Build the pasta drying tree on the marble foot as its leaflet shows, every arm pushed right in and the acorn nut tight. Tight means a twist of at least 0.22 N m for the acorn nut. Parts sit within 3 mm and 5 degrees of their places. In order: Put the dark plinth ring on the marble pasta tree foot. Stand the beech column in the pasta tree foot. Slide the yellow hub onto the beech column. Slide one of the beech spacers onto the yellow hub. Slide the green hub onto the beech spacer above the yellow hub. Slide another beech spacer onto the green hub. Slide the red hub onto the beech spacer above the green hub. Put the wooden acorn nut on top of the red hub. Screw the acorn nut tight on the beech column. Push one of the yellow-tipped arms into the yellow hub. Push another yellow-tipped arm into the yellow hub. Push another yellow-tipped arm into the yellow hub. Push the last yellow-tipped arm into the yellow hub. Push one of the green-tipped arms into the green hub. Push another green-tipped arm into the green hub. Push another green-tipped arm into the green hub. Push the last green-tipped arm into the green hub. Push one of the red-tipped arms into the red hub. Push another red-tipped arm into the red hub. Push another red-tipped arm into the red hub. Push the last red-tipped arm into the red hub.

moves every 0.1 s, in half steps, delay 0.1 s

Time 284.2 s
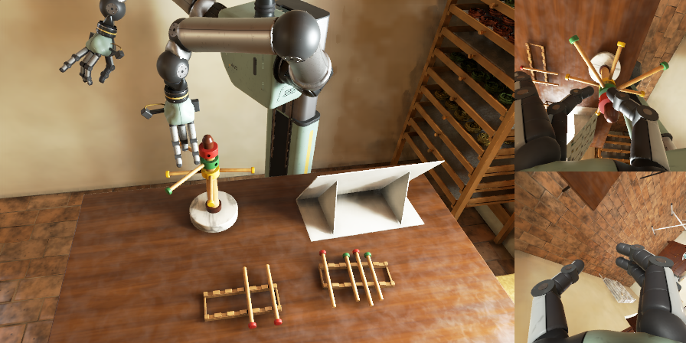C543 R367659532462587469456453424048t500466645i523532646m500531647r477602629e398595628 L452669456500600501461499592018t500519645i523400632m500483647r477399631e525581436

L537524440500430500500e534520477
L536528444500428500500e530528474
L534532446498428500500
L537532448498428500500
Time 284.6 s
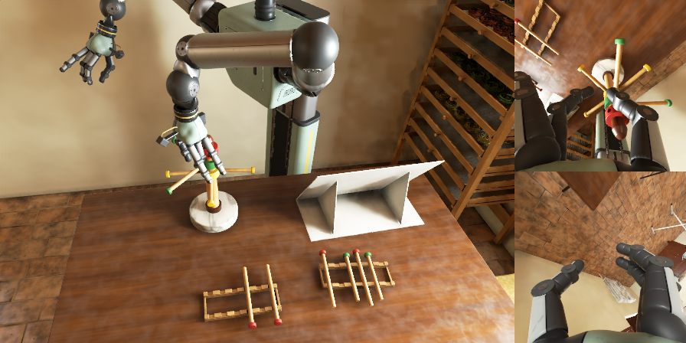C543 R367659532462587469456453424048t500466645i523532646m500531647r477602629e398595628 L459675443500600500419500559018t500519645i523400632m500483647r477399631e533587431

L537530450500430500500
L537530452500430500500
L535532452500430500500
L536534454500428500500e526528485
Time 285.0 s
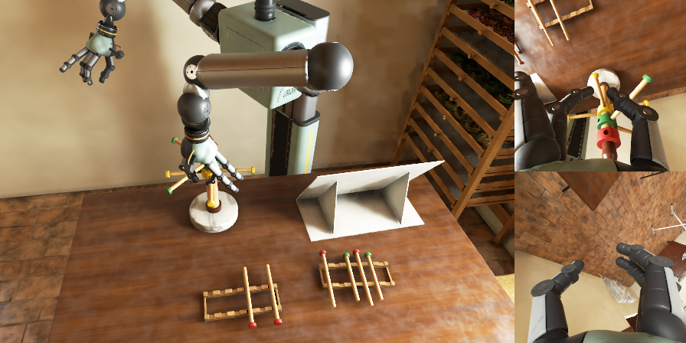C543 R367659532462587469456453424048t500466645i523532646m500531647r477602629e398595628 L467682432500600500400500510018t500519645i523400632m500483647r477399631e540594426

L534536455500428500500
L532532457498434500500
L521520473498458498500
hold
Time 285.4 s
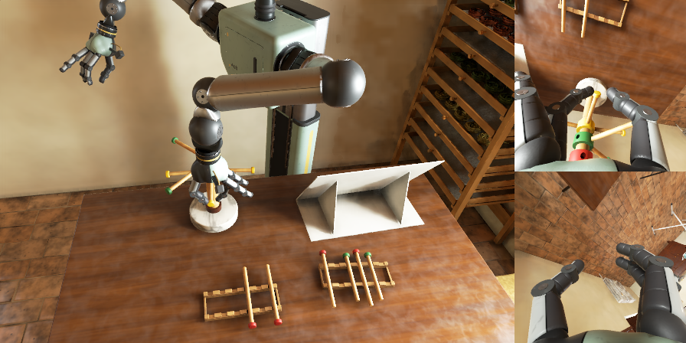C543 R367659532461587469456453424048t500466645i523532646m500531647r477602629e398595628 L474690422500600500408500461018t500519645i523400632m500483647r477399631e545600423

hold
hold
hold
hold
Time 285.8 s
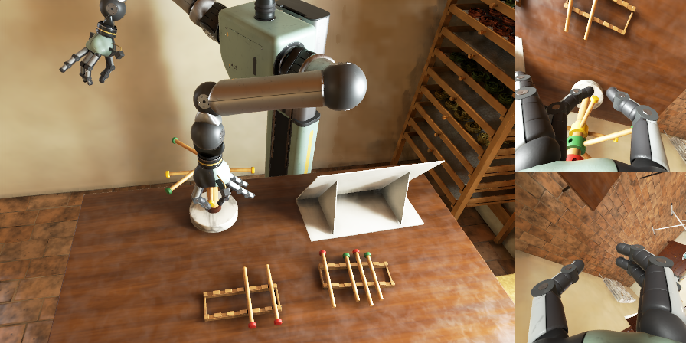C543 R367659532462587469456453424048t500466645i523532646m500531647r477602629e398595628 L474690422500600499409500459018t500519645i523400632m500483647r477399631e545600423

L502498502
L501498504
hold
hold
hold
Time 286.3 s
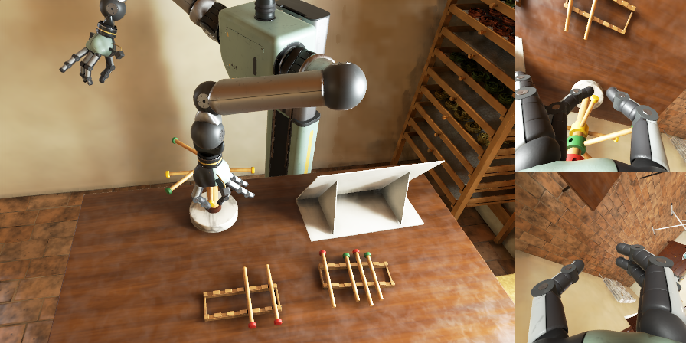C543 R367659532461587469456453424048t500466645i523532646m500531647r477602629e398595628 L474690423500600499409500459018t500519645i523400632m500483647r477399631e545600423

L514514487500486502500
L527528470500470502500
L537540458500454500500
L541544451500442500500
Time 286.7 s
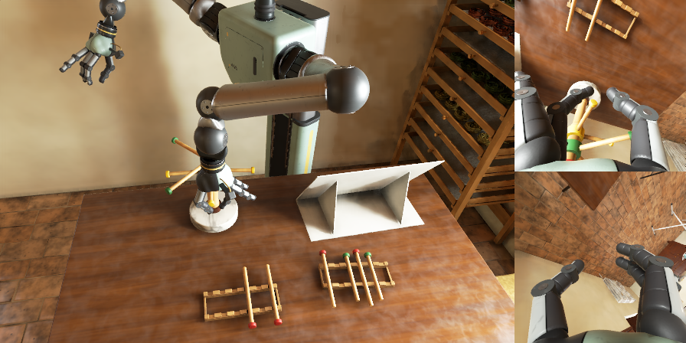C543 R367659532462587469456453424048t500466645i523532646m500531647r477602629e398595628 L477694418500600500416500446018t500519645i523400632m500483647r477399631e549604422

L543546451500434500500e529530492
L542544453500432500500
L538540456500432500500
L537540458500432500500
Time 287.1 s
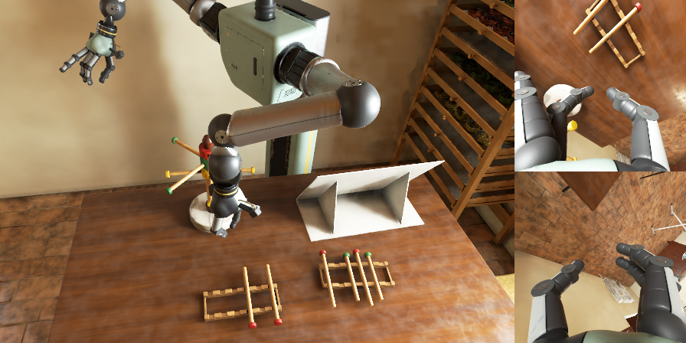C543 R367659532461587469456453424048t500466645i523532646m500531647r477602629e398595628 L486704408500600500452500412018t500519645i523400632m500483647r477399631e556611420

L537540458498432500500
L535538461498432500500
L535536461498432500500e512522498
L533538461500430500500
